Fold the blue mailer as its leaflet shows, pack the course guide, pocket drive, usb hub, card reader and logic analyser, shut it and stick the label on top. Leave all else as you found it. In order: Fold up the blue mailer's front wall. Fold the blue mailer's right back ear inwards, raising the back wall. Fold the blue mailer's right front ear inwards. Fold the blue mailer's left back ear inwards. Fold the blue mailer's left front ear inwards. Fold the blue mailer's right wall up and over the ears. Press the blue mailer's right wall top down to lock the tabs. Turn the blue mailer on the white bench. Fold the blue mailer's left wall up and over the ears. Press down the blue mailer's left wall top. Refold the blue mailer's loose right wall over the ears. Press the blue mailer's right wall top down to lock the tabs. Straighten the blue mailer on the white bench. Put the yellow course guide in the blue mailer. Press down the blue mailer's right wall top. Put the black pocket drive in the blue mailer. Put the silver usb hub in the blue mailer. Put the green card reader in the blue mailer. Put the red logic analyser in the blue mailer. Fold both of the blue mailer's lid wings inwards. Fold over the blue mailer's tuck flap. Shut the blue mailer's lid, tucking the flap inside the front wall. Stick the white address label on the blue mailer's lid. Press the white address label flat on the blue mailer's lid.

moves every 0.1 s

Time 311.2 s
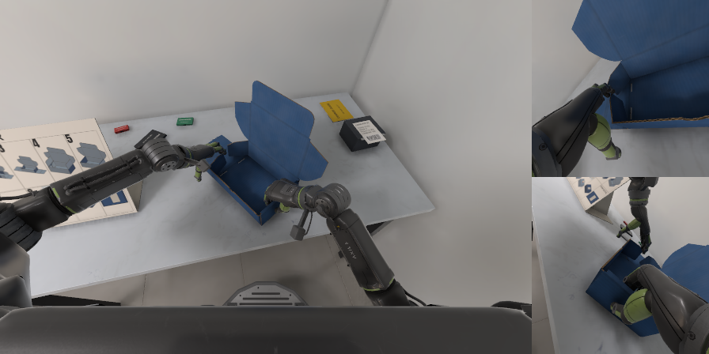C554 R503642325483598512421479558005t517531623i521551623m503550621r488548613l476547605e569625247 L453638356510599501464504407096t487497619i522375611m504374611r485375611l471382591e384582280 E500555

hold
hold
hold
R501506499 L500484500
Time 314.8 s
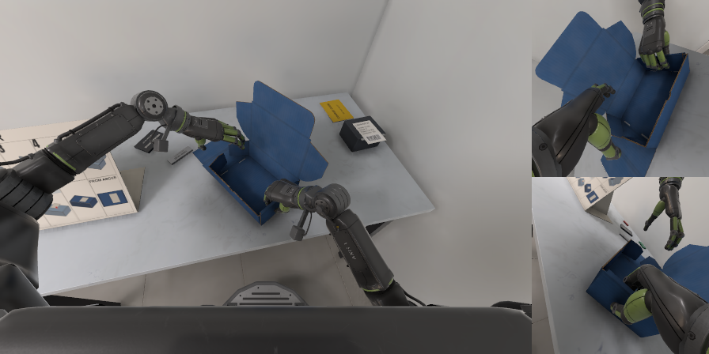C554 R503642325484598512421479558005t517531623i521551623m503549621r488547613l476547605e569625247 L461618358508599510402509481096t487497619i521376611m504374611r485375611l471382591e390573291 E500555

L491508514496488503500
L489510517496485503500
L489510517496485503500
L489510517496485503500
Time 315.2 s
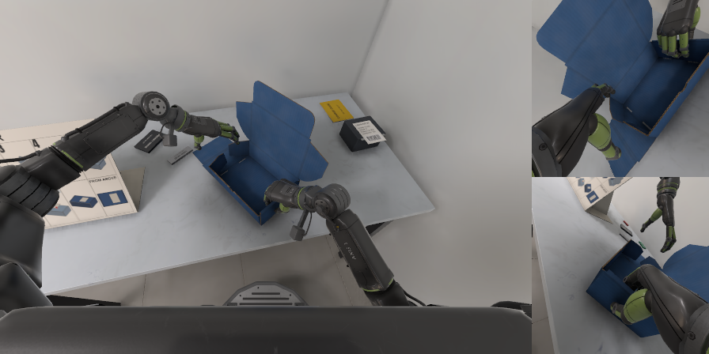C554 R503642325484598512421479558005t517531623i521551623m503549621r488547613l476547605e569625247 L455622366502600504408503460096t487497619i521376611m504374611r485375611l471382591e392573293 E500555

L490510517496485503500
L491511516496485502500
L491512516496486502500
L494517510498492502500
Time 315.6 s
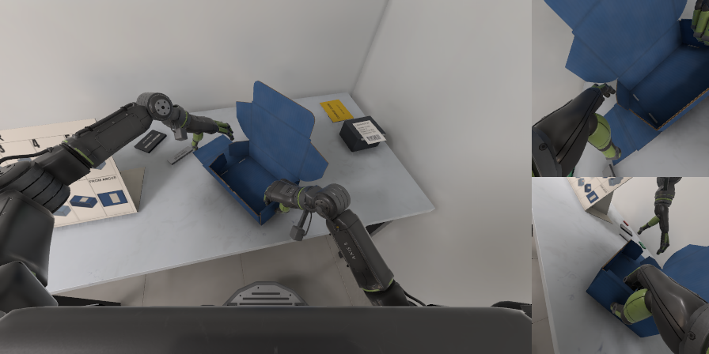C554 R503642324484598512421479558005t517531623i521551623m503549621r488547613l476547605e569625247 L451628373498600498419497442096t487497619i521376611m504374611r485375611l471382591e395574296 E500555

L498521503
L500518498
L501511498
L501506499
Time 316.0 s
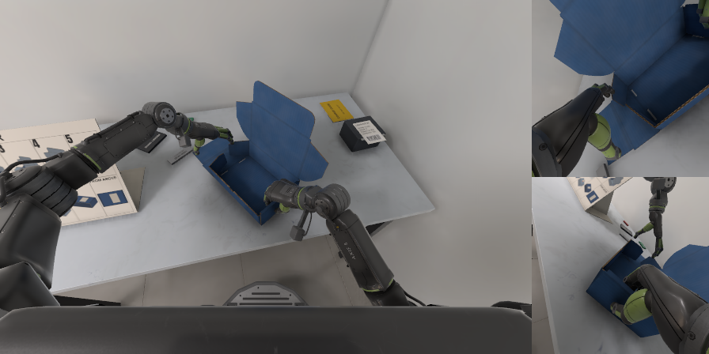C554 R503642325484598512421479558005t517531623i521551623m503549621r488547613l476547605e569625247 L451634373498600499419498441096t487497619i520375611m504374611r485375611l471382591e396577296 E500555

L500506497
R501505499 L500506496499500501500
R501506499 L499506495
R501507499 L499507495
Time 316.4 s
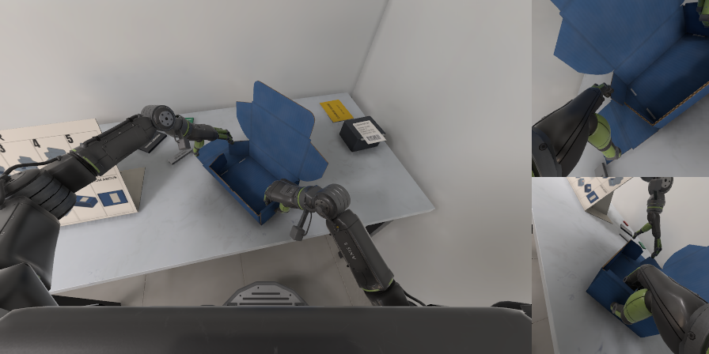C554 R503642325483598513421479558005t517531623i521551623m503549621r488547613l476547605e569625247 L450635373499600500419499441096t487497619i520372608m504374611r485375611l471382591e396577295 E500555

R501508499 L499507495
L499507496
hold
hold
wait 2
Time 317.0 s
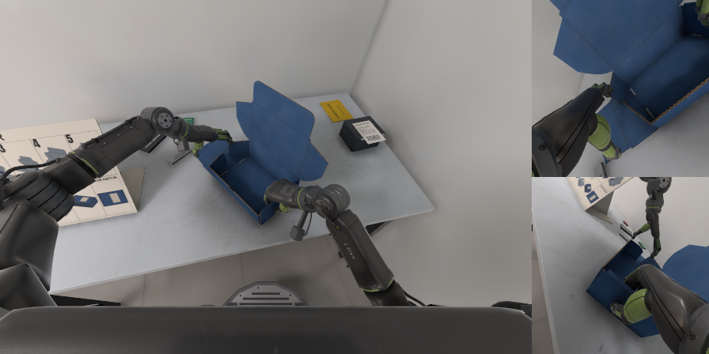C554 R503642325483598513421479558005t517531623i521551623m503549621r488547613l476547605e569625247 L450636372500600500419500441096t487497619i520371607m504374611r485375611l471382591e395578294 E500555

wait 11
Rt497498500i500503502m499504503r499505503l499504502
Rt497497500m499506504r499506504l498505503
Rt497496500i500503502m499507504r499507504l497506503
R500502499i500501500m499503502r499503502
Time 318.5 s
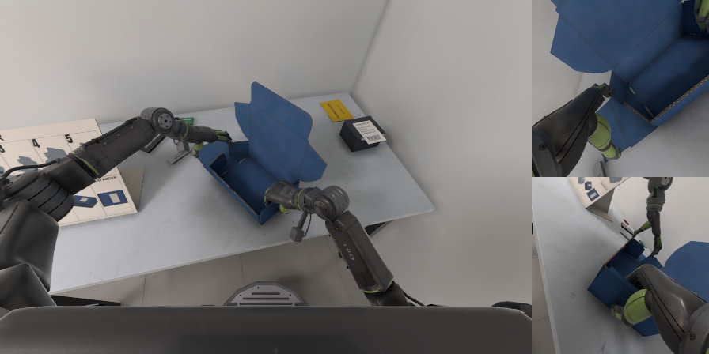C554 R504644324484598512421480558014t514527623i521556626m502556625r487554617l474552608e569625246 L449637371499600499419499441096t487497619i521375611m504374611r485375611l471382591e395578294 E500555

Rt500500499i500499499m500499500r500499501l500501500
Rt501503499r500497500l501498500
Rt503506499i500496498
Rt503509499i500493497
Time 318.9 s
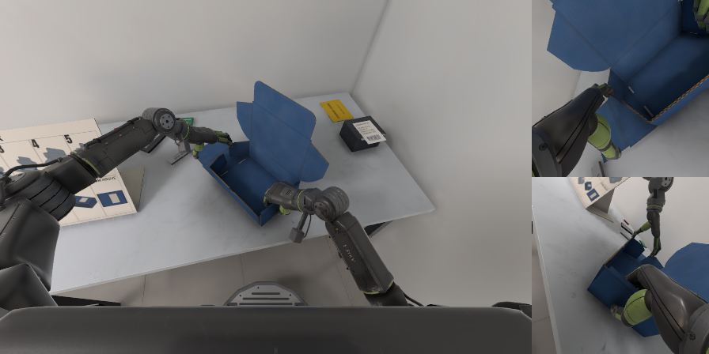C554 R503644324483598512421479558012t515528623i521556625m502554625r487552617l474551608e569625245 L449637371498600498419497441096t487497619i522376611m504374611r485375611l471382591e395578294 E500555

Rt503509500i500492498
Rt503509500i500494499m500499500l501500499
Rt503508499
Ri499493497
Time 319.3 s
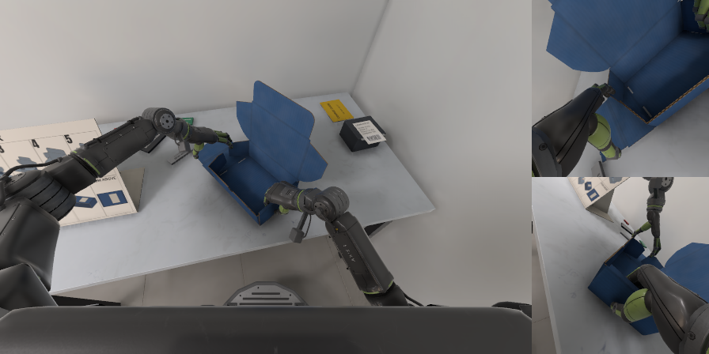C554 R503644324483598512421479558008t516532624i522555626m502554625r487552617l475551607e569625245 L449637371498600498419497441096t487497619i522376611m504374611r485375611l471382591e395578294 E500555

hold
hold
hold
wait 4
L501494499
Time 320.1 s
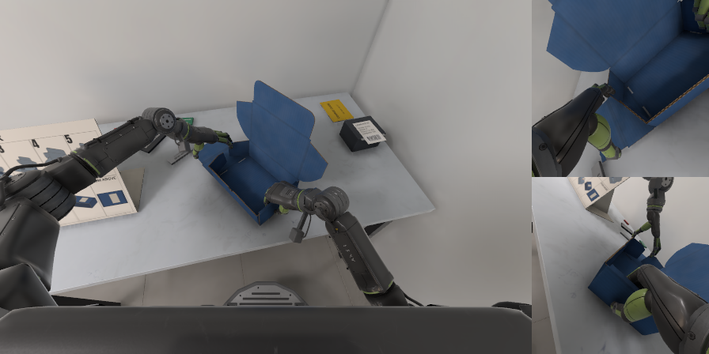C554 R503644324483598512421479558007t516532624i521554625m502553625r487552617l475551607e569625245 L449637371498600498419497441096t487497619i522376611m504374611r485375611l471382591e395578294 E500555

L501489499e497493502
L500485499
L500484498
L501488499
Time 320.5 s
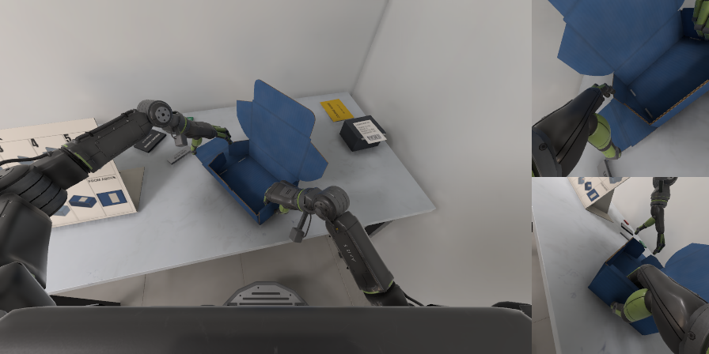C554 R503643324483598512421479558007t516532624i521554625m502553625r487552617l475551607e569625245 L449631371498600498419497441096t487497619i522376611m504374611r485375611l471382591e394574294 E500555

hold
L501499499
hold
L501499498500499500500t509513501i500496498m500498499r503496496l499496495
L505496495499495498500t525535491i500494496m500495497r503494494
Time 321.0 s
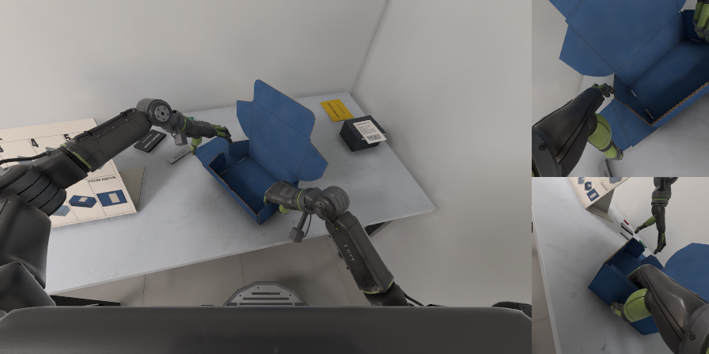C554 R503644324483598512421479558007t516532624i521554625m502553625r487552617l475551607e569625245 L449631371498600498420497441096t489501620i522375611m504374611r486375610l471381591e393574294 E500555

L510494491499490497500t525535487m500496497
L512493490499488497500t516522489l499496496
L512493489498487496500t507508493r500499499
L512493490498487496500l499496495
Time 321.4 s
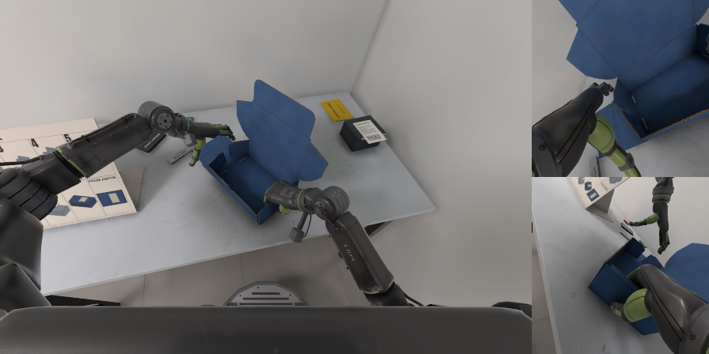C554 R503644324483598512421479558007t516532624i521554625m502553625r487552617l475551607e569625245 L454628367504600495432499427096t514536607i522370607m504370608r488369605l470378587e391574292 E500555

L511493490498487496500l499497496
L512495490499487496500
L511498491500487495500
L511502494500487494500
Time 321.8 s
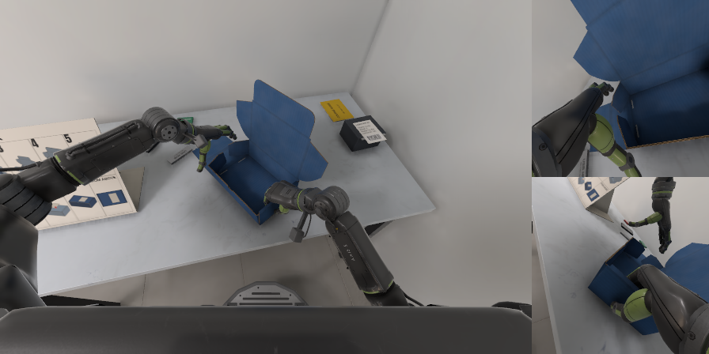C554 R503644324483598512421479558007t517532624i521554625m502553625r487552617l475551607e569625245 L459627363512599496448503415096t515536606i522370607m504370608r488369604l470377586e389575289 E500555

L510505496501486494500
L511506497502486494500
L510507497501487494500
L508511499498492497500
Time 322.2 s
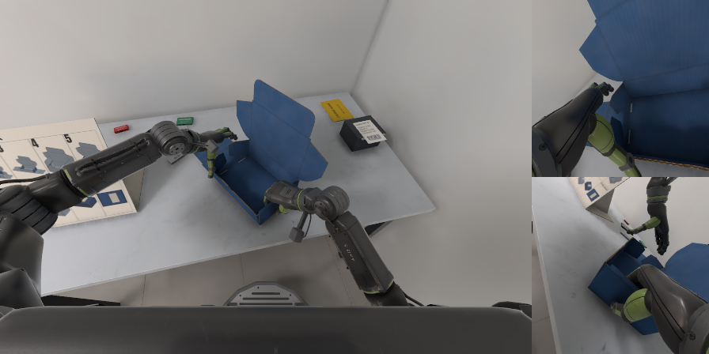C554 R503644324483598512421479558007t517532624i521554625m502553625r487552617l475551607e569625245 L464630363521598500465507406096t515536606i522370607m504370608r488369604l470377586e389579287 E500555

L506513502496497501500e509502507
L504508502
hold
hold
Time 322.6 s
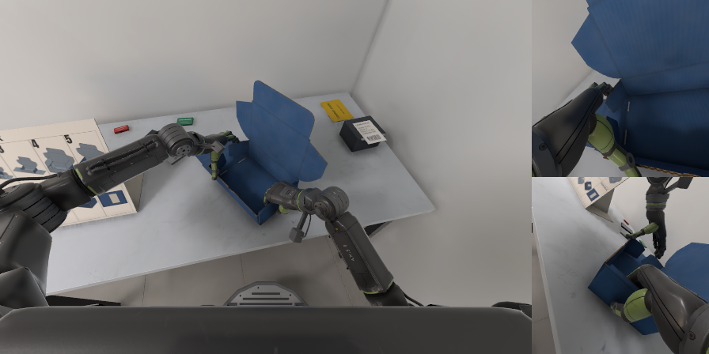C554 R503644324483598512421479558007t517532624i521554625m502553625r487552617l475551607e569625245 L465634363519598497466504406096t515536606i522370607m504370608r488369604l470377586e392580289 E500555

hold
L499502496502500498500
L499505495503500497500
L499506495503501497500
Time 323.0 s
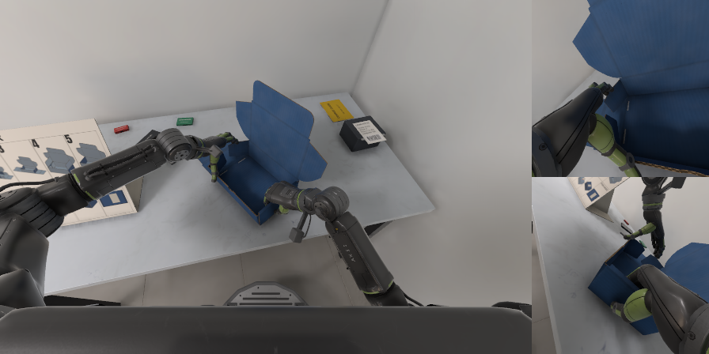C554 R503644324483598512421479558007t517532624i521554625m502553625r487552617l475551607e569625245 L464635362522597500466508406096t515536606i522370607m504369607r488369604l470377586e390581287 E500555

L500506496501501497500
hold
L500505498
Lm500502501
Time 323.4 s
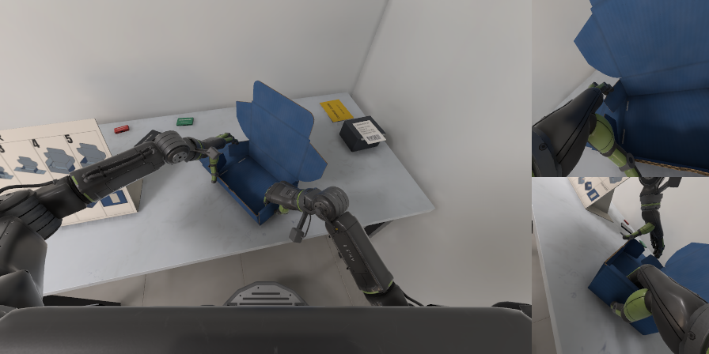C554 R503644324483598512421479558007t517532624i521554625m502553625r487552617l475551607e569625245 L464636362525597500466509406096t516537606i522370607m504368607r488369604l470377586e390582286 E500555

hold
Rt499496499i500504500m501504500r500508503l499505501 Lm500503502
Rt499495499i499504500
Rt499495499i499504500m501504500r500507502l500505501 Lt499499501
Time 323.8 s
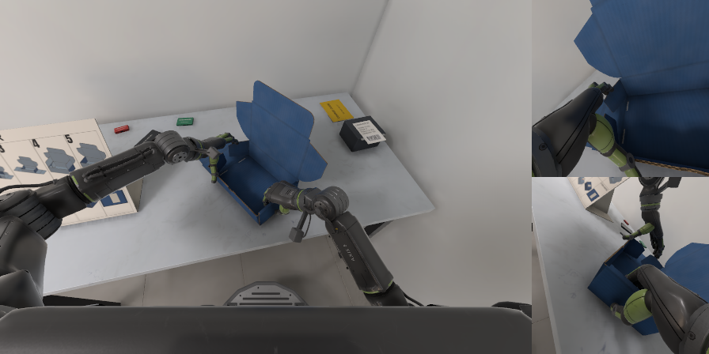C554 R503644324483598512421479558013t516529623i521559626m503557625r487558620l474555608e569625246 L464636362525597500466509406096t516537606i522370607m505368607r488369604l470377586e390582286 E500555

Ri498504500m501504500r501507501l500505501 Lm499504503
Rt500501501i499504500m501504500r501506501l500505501
Ri499504500m502504500r500507501l500505500
Ri501504499m502504499r500504501l500504500 Lt498500500
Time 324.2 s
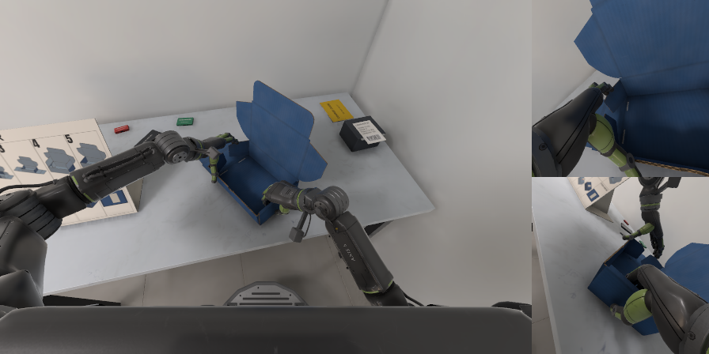C554 R503644324483598512421479558021t516528624i519566626m505563625r487567621l474561609e569625246 L464635363525597501466509406096t516536606i522370607m504369608r488369604l470377586e390582286 E500555

Ri503504500m501504499l500505500
Ri503504499m500504499l499505500 Lm499504502
Ri503504500m498505500l499505500
Ri502504499m498506500l499505500 Lm499505502
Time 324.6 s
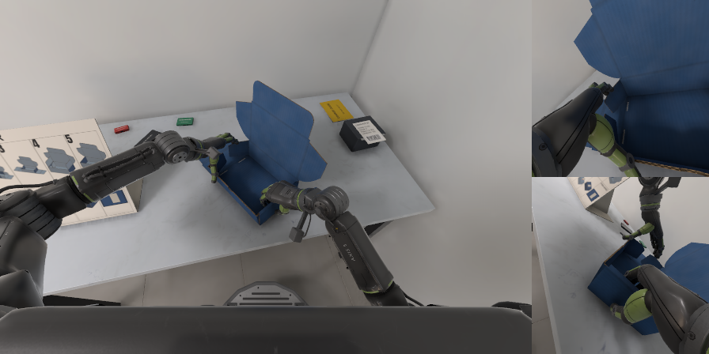C554 R503644325483598512421479558027t516529624i523572625m504569624r488568622l473567609e569625246 L464635363525597501466509406096t515537606i522370607m504369608r488369604l470377586e390582286 E500555

Ri500503499m497507501l499503500
Ri498501499m499502501
Ri497498500m501499501 L501505498t498499500m500503502
Ri497496500
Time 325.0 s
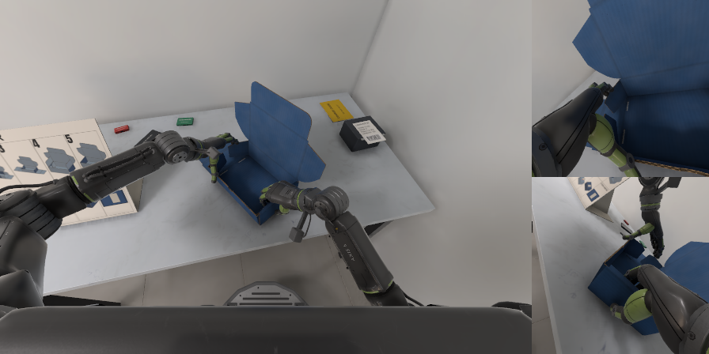C554 R503644324483598512421479558030t516529624i521574625m504572625r488568622l472570609e569625246 L464635363525597500466509406096t515537606i522370607m504371608r488369604l470377586e390582286 E500555

Rt500501499r500500499
Ri499496501m500499500 L500506497499500501500m500502502
Ri501496501 L498507496498500501500t499499501
Ri502495500r500500501 L497508495497500501500
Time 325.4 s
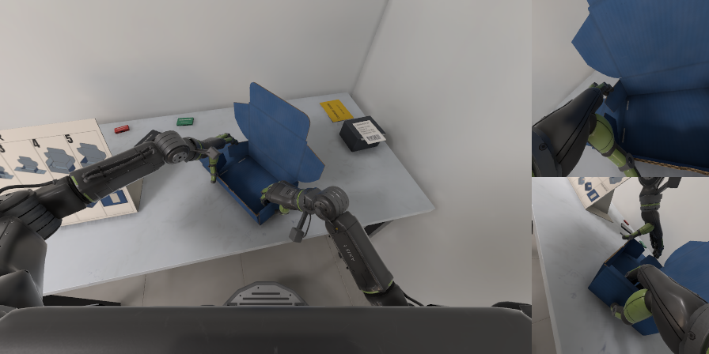C554 R503644324483598512421479558027t516530623i520572626m504571625r487568621l472570609e569625246 L464636362524597500467508406096t515537606i522370607m504370608r488369604l470377585e390582286 E500555

Ri502495499 L497509495497500501500t499499501m500502502
Ri502497499 L499508496497501501500
Rt501503499i502500499 L499506496t501500500
Rt501504498i501502499 Lm500506505
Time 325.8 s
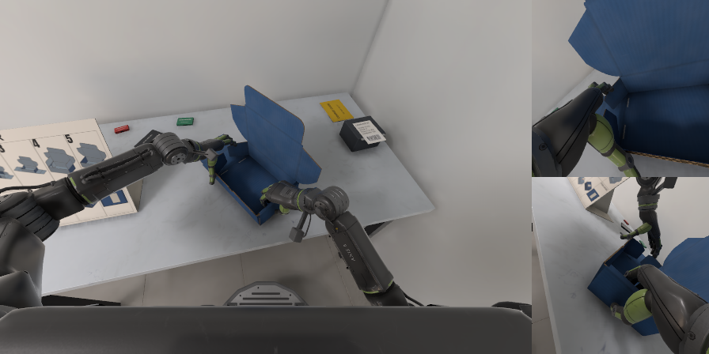C554 R503644324483598512421479558026t517530623i523571625m504571625r488568622l472570609e569625246 L463637361524597499466508406096t514536606i522370607m504366606r488369604l470377585e389582286 E500555

Rt500505498i499503499 L501505497
Rt500505498i498502500 Lm499508505
Rt500506498i497500500
Rt500507498i497497501 Lm499509505
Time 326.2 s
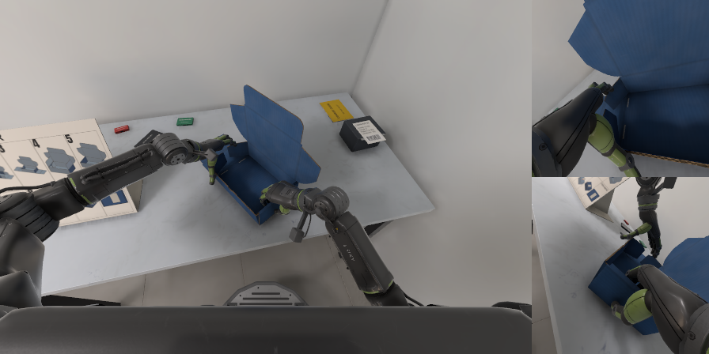C554 R503644324483598512421479558025t517533621i520574625m504571625r488568622l472570609e569625246 L463637362524597500466508406096t515536606i522370607m504367607r488369604l470376585e389582286 E500555

Lm499509505
Lm499509505
Lm499509505
Lm499509505
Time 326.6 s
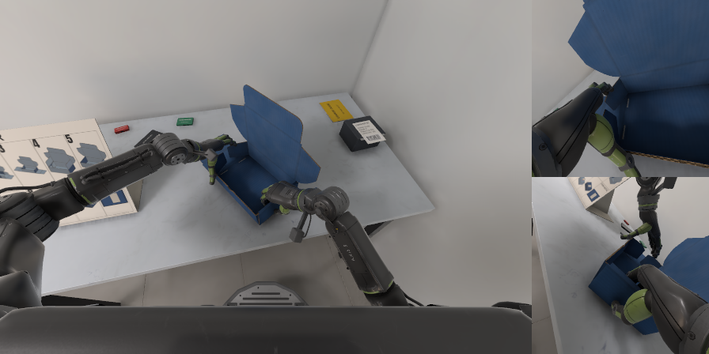C554 R503644324483598512421479558024t517533621i519573626m504571625r488568622l472570609e569625246 L463637362524597500466508406096t515536606i522370607m504369607r488369604l470376585e389582286 E500555

Lm499509505
hold
Lm499509505
Lt499500500
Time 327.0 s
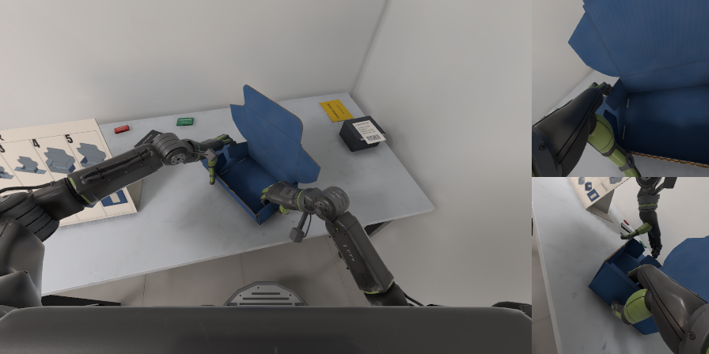C554 R503644324483598512421479558024t517533621i519573626m504571625r488568622l472570609e569625246 L463637362524597500466509406096t515536606i522370607m504370608r488369604l470376585e389582286 E500555

Lt487490508
Lt489481513
Lt489481511
Lt490478508
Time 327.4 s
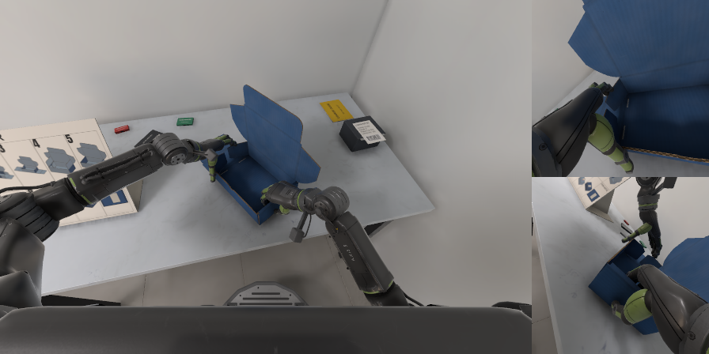C554 R503644324483598512421479558023t517534621i519573626m504571625r488568622l472570609e569625246 L463637362524597500466509406096t501518618i522370607m505370608r488369604l470376585e389582286 E500555

Lt489476505
Lt490476502
Lt492484500
Lt496500498
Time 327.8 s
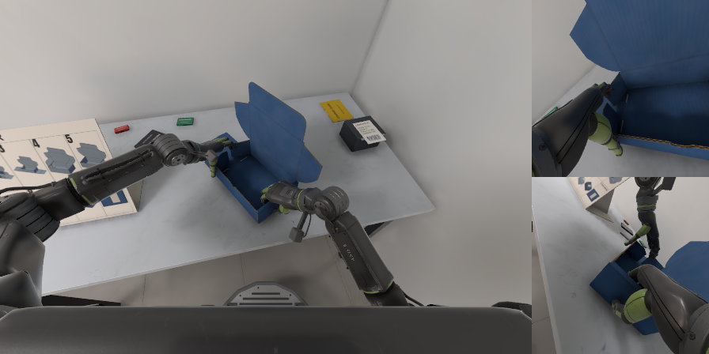C554 R503644324483598512421479558021t517536621i519573626m504571625r488568622l472570609e569625245 L463639361524597498466506406096t488494621i522370607m503377612r488369604l470376585e389582285 E500555

Rt498494502i503499499 Lt499512497
Rt498491503 Lt504511500
Rt497490503 Lt507513499
Rt498494501i502497499 Lt507508500
